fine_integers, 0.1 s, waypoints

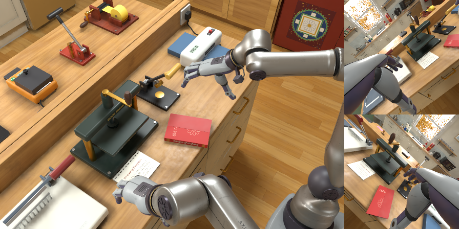R 468 -287 264, 1 -1 -100, 100 5 1, 106, tips 17 -33 123, 31 135 123, 6 136 124, -20 135 121. L 449 166 290, 0 0 -100, -97 23 0, 106, tips 17 12 136, 28 -115 137, 6 -116 138, -18 -116 134. Camera 238 449 1070, 28 -57 -77, -90 -44 0
46837,-28748,26382,21529,22745,10,10560,1653,-3293,12293,3069,13487,12334,550,13595,12429,-1964,13496,12066,44897,16615,28975,19449,-24636,48,10560,1656,1208,13576,2840,-11490,13726,550,-11558,13784,-1764,-11602,13378

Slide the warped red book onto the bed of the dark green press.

46835,-28746,24382,19559,24418,-16,10560,1641,-2926,12463,3066,13211,12502,550,13430,12471,-1913,13449,12100,44902,17511,28975,19462,-24658,11,10560,1654,1207,13576,2840,-11490,13726,550,-11557,13784,-1764,-11602,13378
